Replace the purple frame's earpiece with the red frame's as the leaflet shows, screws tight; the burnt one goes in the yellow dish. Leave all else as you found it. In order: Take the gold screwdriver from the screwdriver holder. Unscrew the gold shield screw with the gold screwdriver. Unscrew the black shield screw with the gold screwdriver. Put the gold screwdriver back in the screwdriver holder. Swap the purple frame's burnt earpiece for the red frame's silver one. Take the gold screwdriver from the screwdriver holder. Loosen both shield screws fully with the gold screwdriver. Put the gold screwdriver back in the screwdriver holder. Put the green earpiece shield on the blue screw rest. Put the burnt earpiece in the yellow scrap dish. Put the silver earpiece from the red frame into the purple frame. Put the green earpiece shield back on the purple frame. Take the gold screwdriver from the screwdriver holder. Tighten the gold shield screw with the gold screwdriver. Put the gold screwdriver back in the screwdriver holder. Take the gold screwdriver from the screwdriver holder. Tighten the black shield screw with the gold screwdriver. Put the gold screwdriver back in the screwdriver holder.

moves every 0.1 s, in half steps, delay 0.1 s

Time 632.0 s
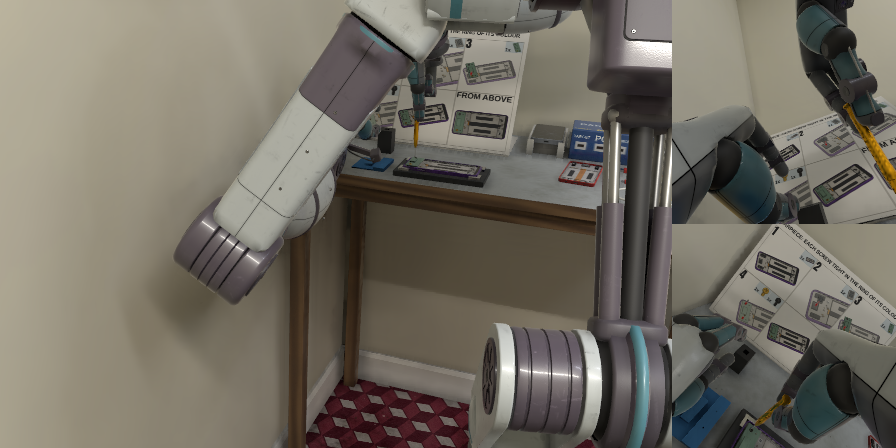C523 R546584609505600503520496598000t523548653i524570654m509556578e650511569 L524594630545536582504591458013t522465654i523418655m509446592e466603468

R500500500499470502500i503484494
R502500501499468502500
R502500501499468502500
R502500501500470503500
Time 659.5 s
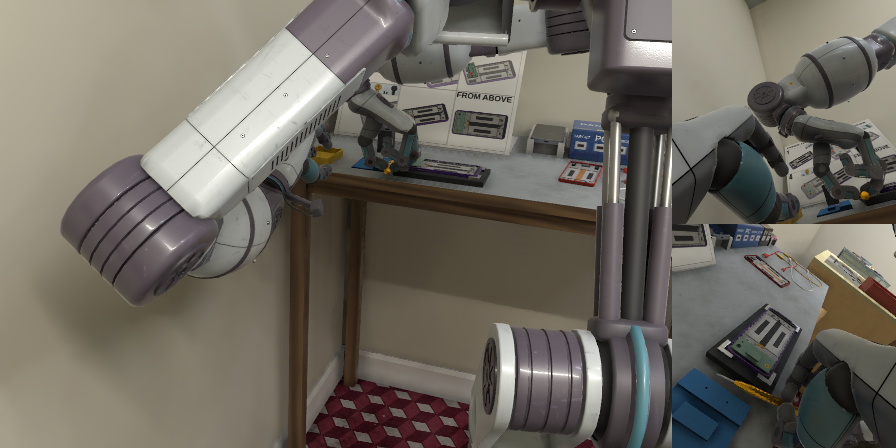C523 R530611588500600500596500472000t524546633i528568636m509555579e604532561 L497599570545536582504591458013t522465654i523418655m509446592e453573410

R500480500
R498480499
R500480500e499480504
R500482500
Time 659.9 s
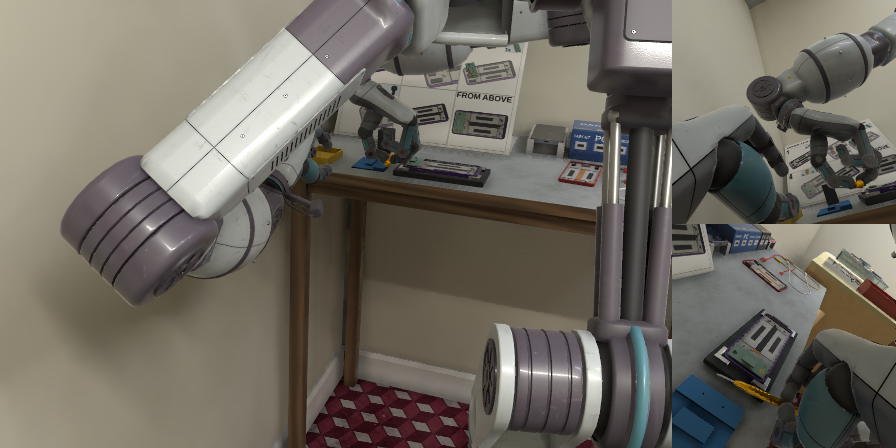C523 R530607588500600500596500472000t524546633i528568636m509555579e605529562 L497599570545536582504591458013t522465654i523418655m509446592e453574410

R498486499
hold
R500498500
hold
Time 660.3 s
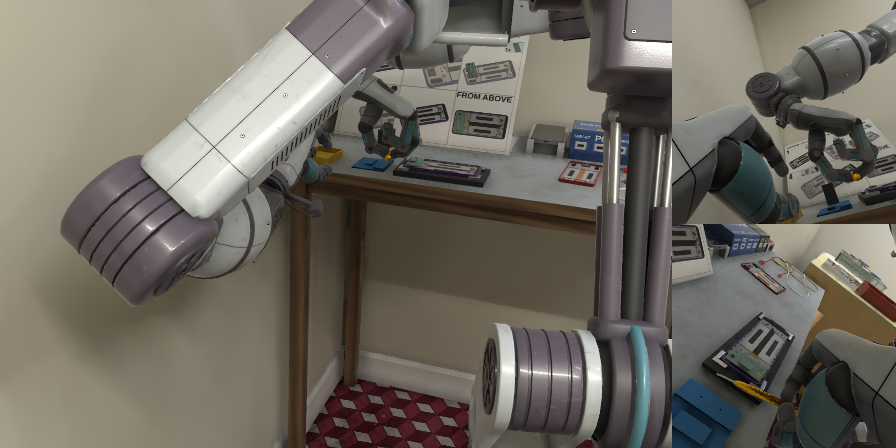C523 R529604588500600500596500472000t524546633i528568636m509555579e605526563 L497599570545536582504591458013t522465654i523418655m509446592e453574410

hold
R503488507497508500500e500488503
R506478512494518501500e502478504
R510474514494524501500
R511474515493524503500e508482506
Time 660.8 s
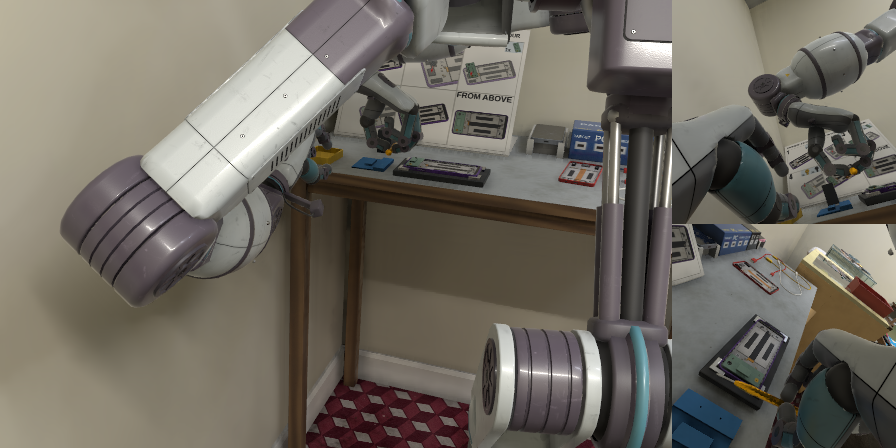C523 R530601589499600498593500464000t524546633i528568636m509555579e605524564 L497599570545536582504591458013t522465654i523418655m509446592e453574410

R511474515493524503500
R512472518493524503500e511480505
R510474517491526503500
R509470519489526505500e511486505
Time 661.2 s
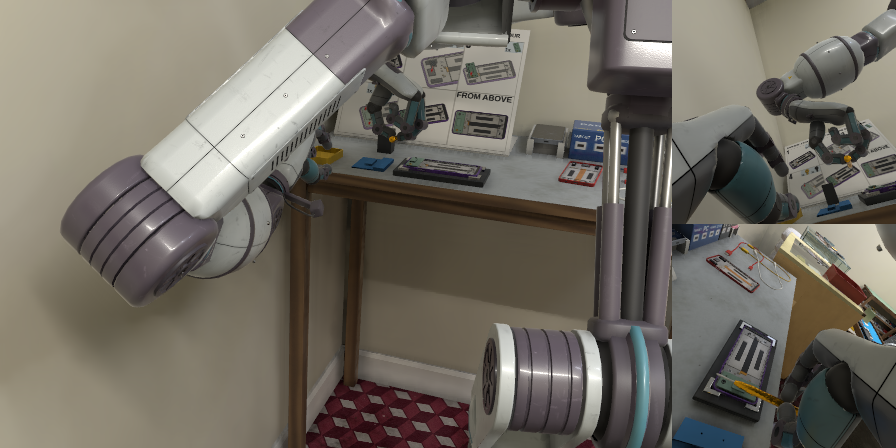C523 R533596593497600493585499448000t524546633i528568636m509555579e607521565 L497599570545536582504591458013t522465654i523418655m509446592e453574410

R511474520491526506500
R512474521491526506500
R512476518490526508500
R510478517489528509500
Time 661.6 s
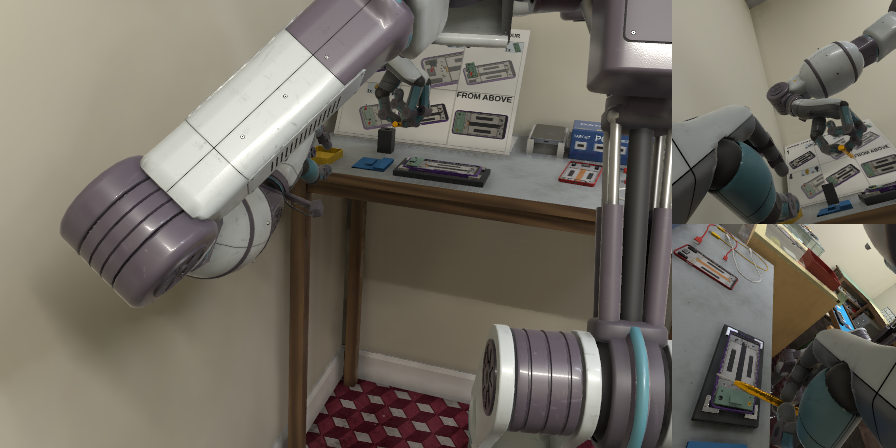C523 R535590596491599487573498432000t524546633i528568636m509555579e610519566 L497599570545536582504591458013t522465654i523418655m509446592e453574410

R510480517489528509500
R511480520489526509500
R509478519489526512500e528498505
R509478519490528515500e537490506
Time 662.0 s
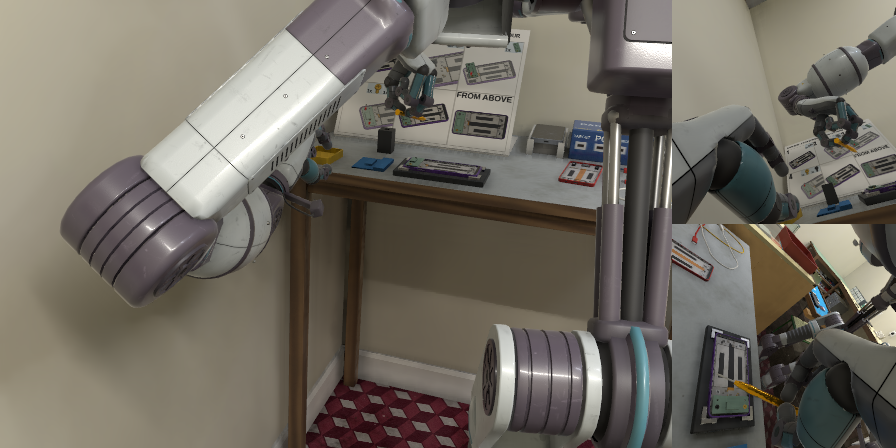C523 R536585600481596482558497419000t524546633i528568636m509555579e615520567 L497599570545536582504591458013t522465654i523418655m509446592e453574410

R512478518490528515500e541486507
R512478518489528516500
R512480518490528518500
R512482518492526519500
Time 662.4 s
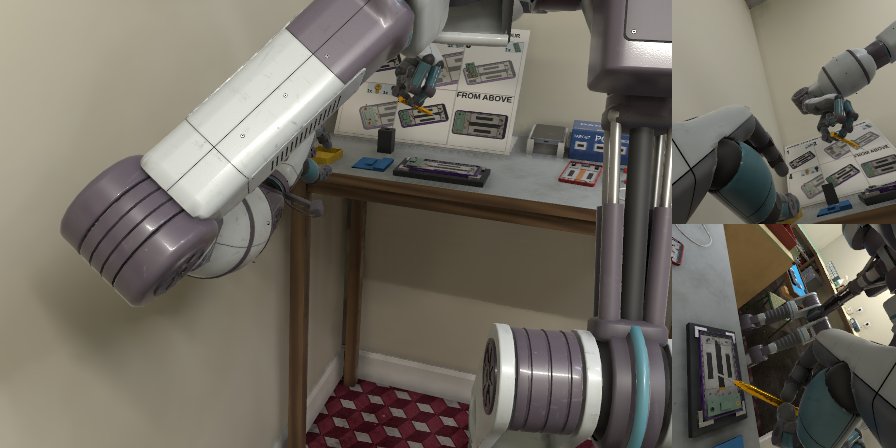C523 R538580604466592481540496408000t524546633i528568636m509555579e623518568 L497599570545536582504591458013t522465654i523418655m509446592e453574410

R512482518491526520500
R510484517491528520500e559506502
R510488517492528521500e565498501
R510490517494526523500
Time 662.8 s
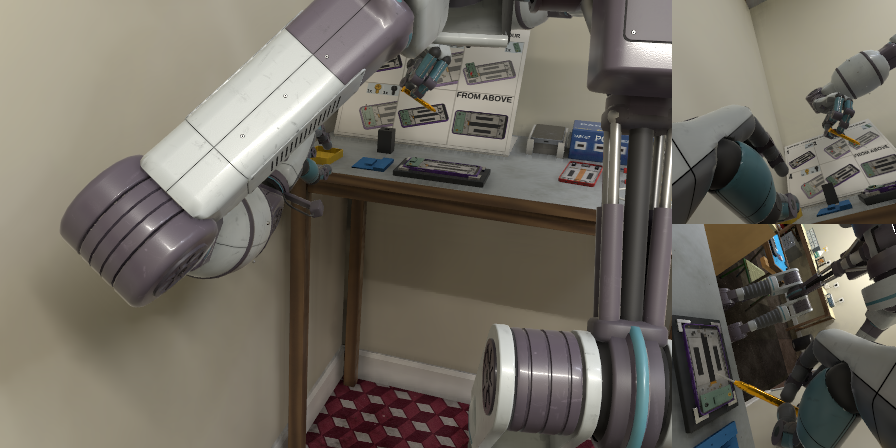C523 R539576608450585484521494402000t524546633i528568636m509555579e635521568 L497599570545536582504591458013t522465654i523418655m509446592e453574410

R510492517496526524500
R509494519496528524500 L502500501
R509494519497528522500 L506498509
R507498517500526522500 L509498519
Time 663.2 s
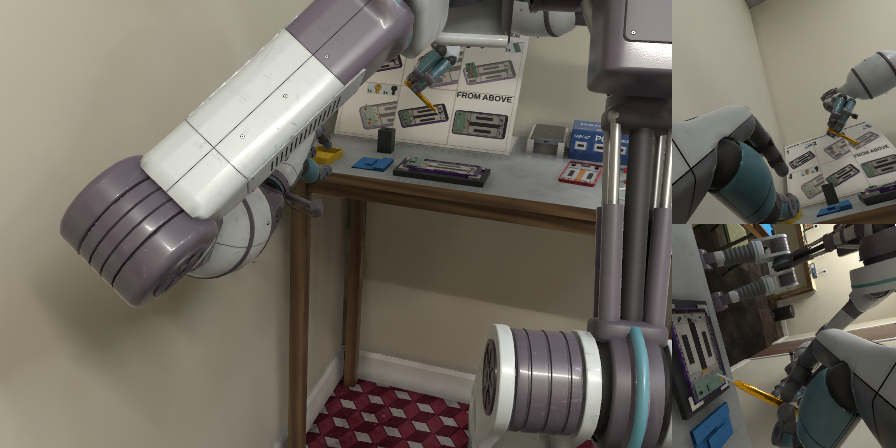C523 R540574612435576493502493400000t524546633i528568636m509555579e648525567 L497599571545536582504591458013t522465654i523418655m509446592e453574410

R506500519500526522500 L513496524
R504502522500526524500 L513496526
R498502523503526524500 L514496529
R494502525504526522500 L515496530
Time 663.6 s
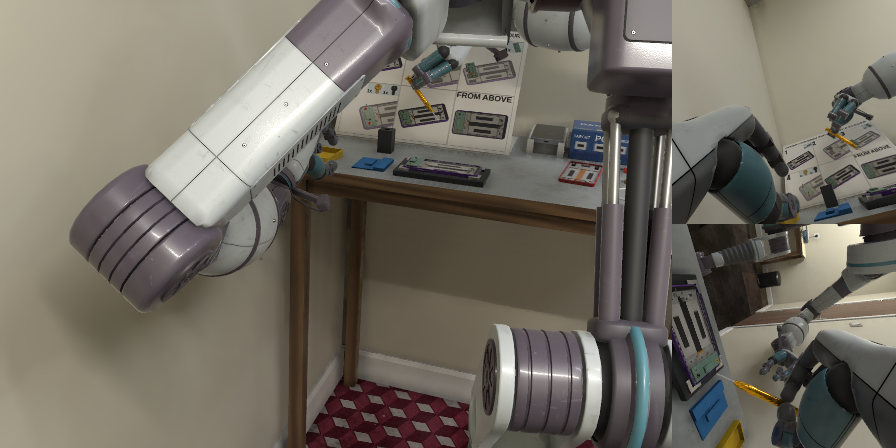C523 R541573617424564507484491402000t524546633i528568636m509555579e660532564 L500598576545536582504591458013t522465654i523418655m509446592e453577414

R491502528504526522500 L519494533
R489504526504524522500 L519494533
R486504527507524522500 L519494535
R486504527508524523500 L520496534
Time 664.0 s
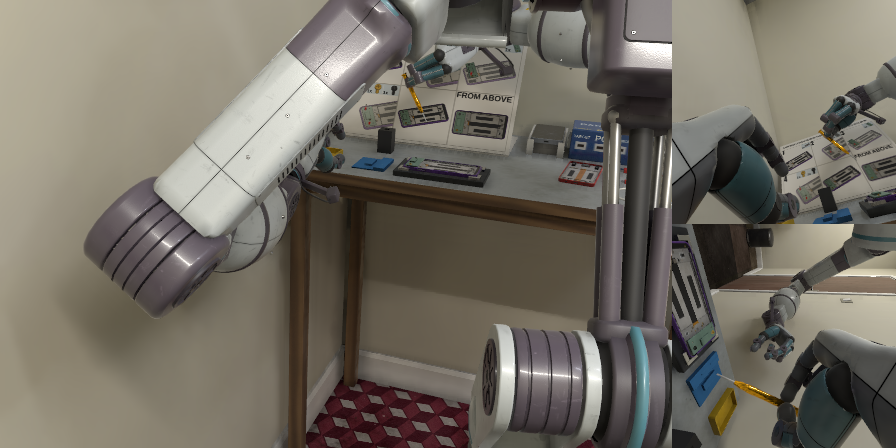C523 R538573624417552523468490406000t524546633i528568636m509555579e667541560 L504597583545536582504591458013t522465654i523418655m509446592e454582420

R484506526508524520500 L520494534
R482504526509524519500 L519492535
R483502527509524519500 L519492535
R484506526509524519500 L519494535
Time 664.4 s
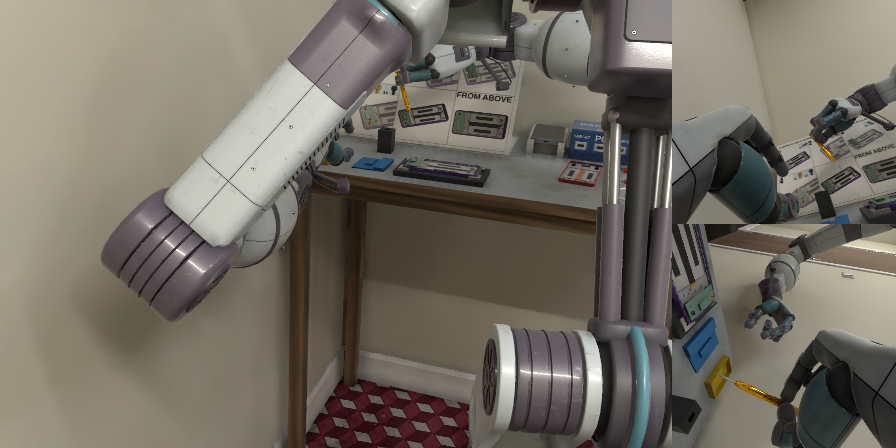C523 R535573631417538540453490412000t524546633i528568636m509555579e669549556 L508596591545536582504591458013t522465654i523418655m509446592e456587427

R484504523510524517500 L518494534
R485504521511522515500 L519494533
R487506518511522512500 L518494530
R489508516511522512500 L517496531
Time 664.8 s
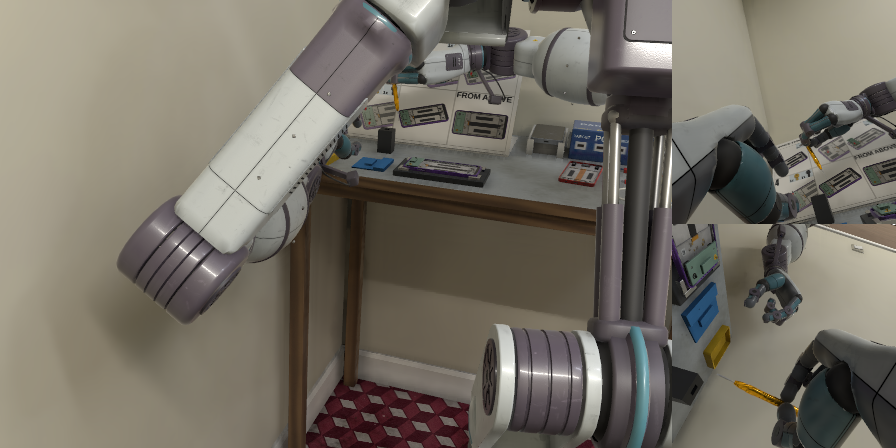C523 R532573637421526556440489420000t524546633i528568636m509555579e670558552 L513595598545536582504591458013t522465654i523418655m509446592e458592435

R489510516510522510500 L517496529
R488514514510522510500 L514496525
R488514514510522510500 L511496522
R488516511509520509500 L511496520
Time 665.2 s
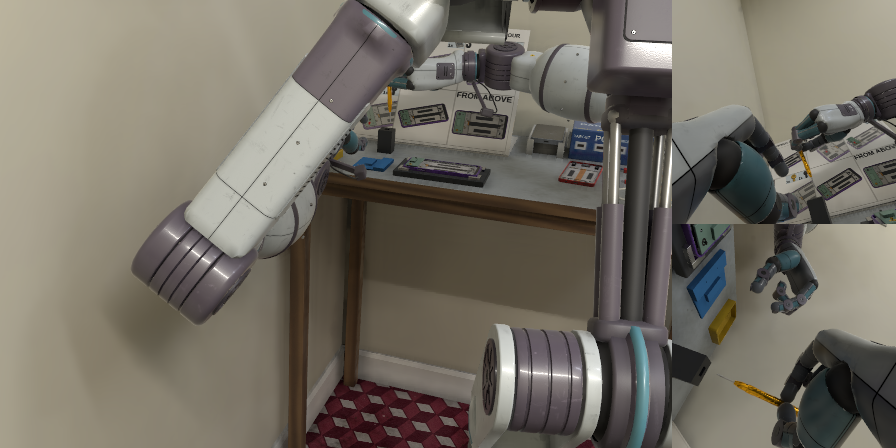C523 R530575641430516569429489430000t524546633i528568636m509555579e669566547 L516594604545536582504591458013t522465654i523418655m509446592e460596441

R491510506 L506498512
R497504500502504501500 L502498504
hold
hold
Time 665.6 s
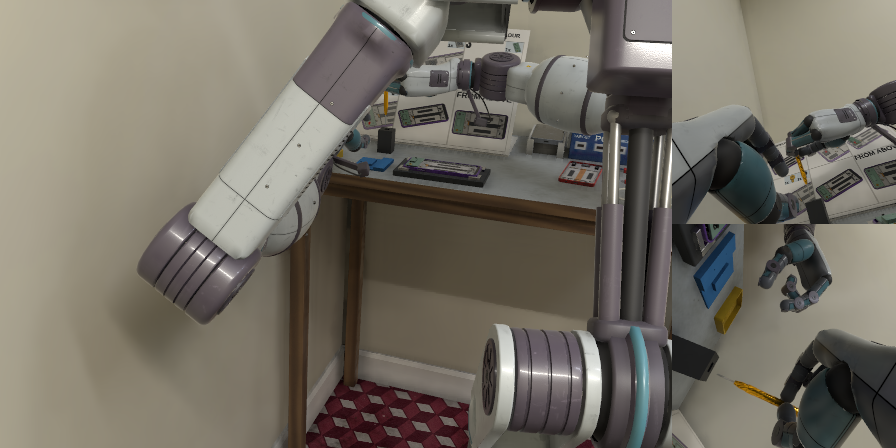C523 R529576643434512574425489435000t524546633i528568636m509555579e667571544 L517593606545536582504591458013t522465654i523418655m509446592e461597444

hold
hold
R497500500
R497500500
hold
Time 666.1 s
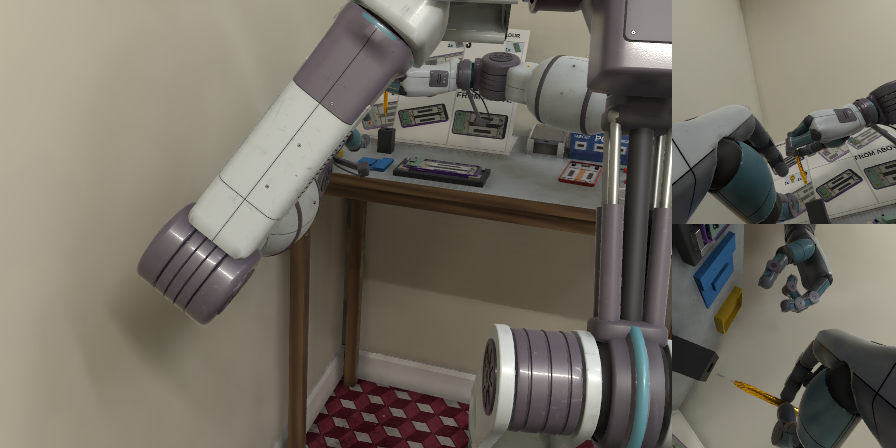C523 R529576643434512574425489435000t524546633i528568636m509555579e667571544 L517593606545536582504591458013t522465654i523418655m509446592e461597444

hold
R502502497
R505504493
R505512493
R502516497
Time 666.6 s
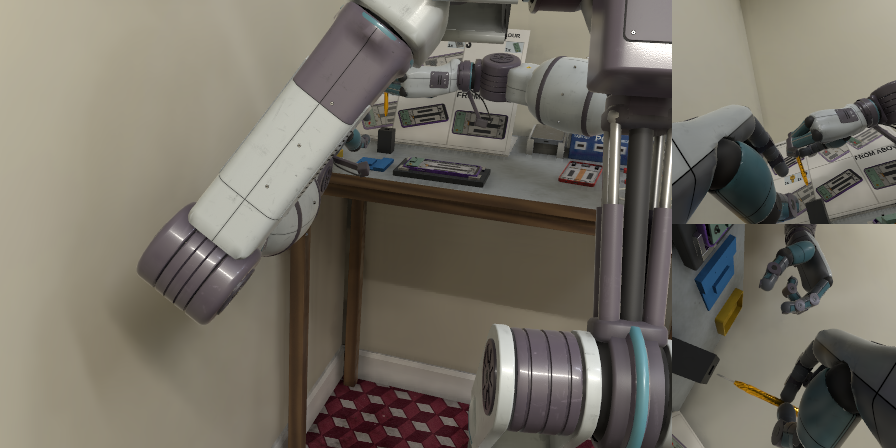C523 R530577642434512575425489435000t524546633i528568636m509555579e668572544 L517593606545536582504591458013t522465654i523418655m509446592e461597444

R501520498
R501520498
R501520498
R503518500
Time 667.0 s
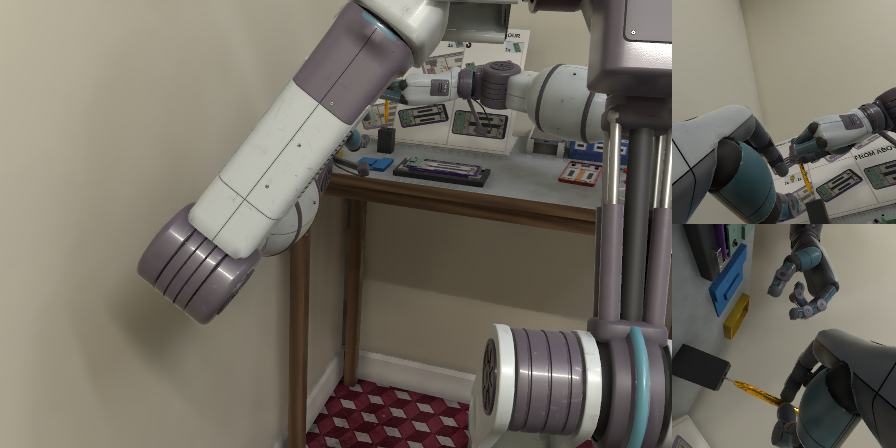C523 R530581641434512574425489435000t524546633i528568636m509555579e667574542 L517593606545536582504591458013t522465654i523418655m509446592e461597444

R501514498
R501510498
hold
R500502500
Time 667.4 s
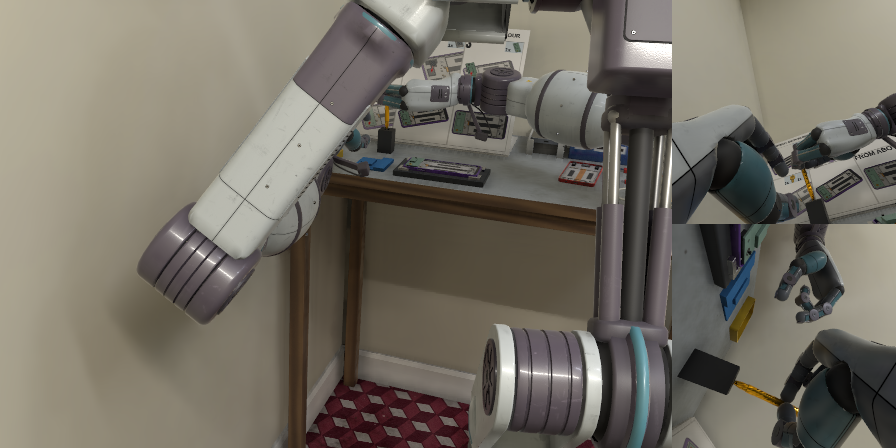C523 R530584641434512574425489435000t524546633i528568636m509555579e667576541 L517593606545536582504591458013t522465654i523418655m509446592e461597444

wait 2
R500502497
R498506496
R500508497
R500508500
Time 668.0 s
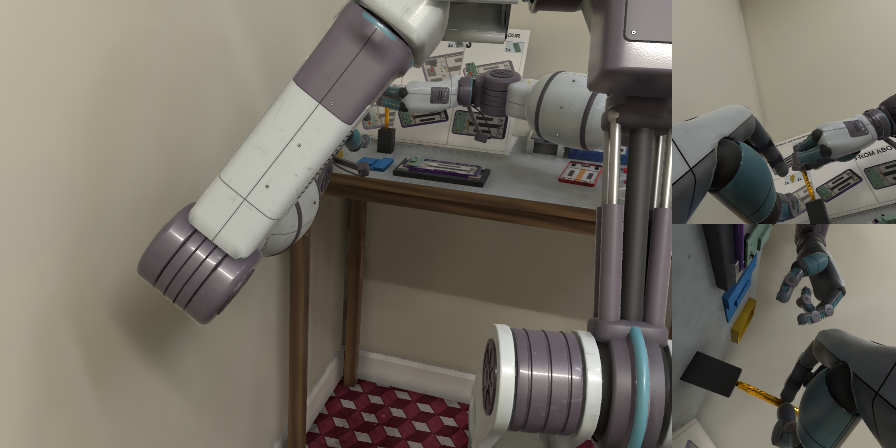C523 R530585641434512574425489435000t524546633i528568636m509555579e666576541 L517593606545536582504591458013t522465654i523418655m509446592e461597444

R500510500
R500512497
R500512497
R500512500
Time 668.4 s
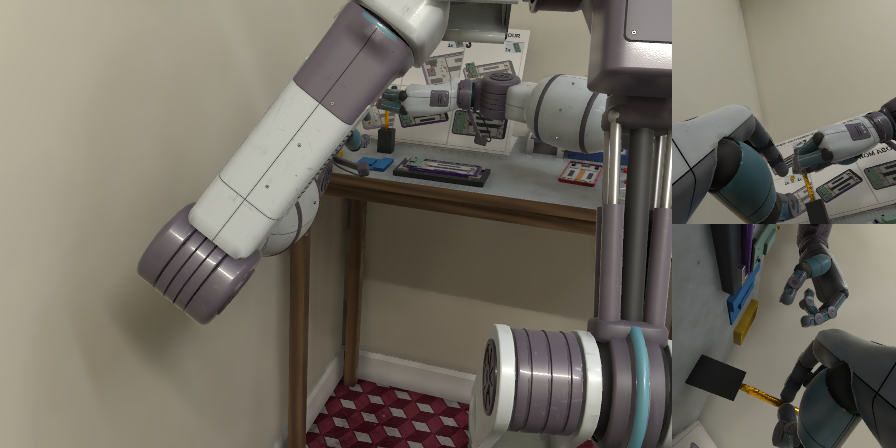C523 R530586640434512574425489435000t524545633i528568636m509555579e666577540 L517593606545536582504591458013t522465654i523418655m509446592e461597444

hold
hold
hold
R502500501
R502498501
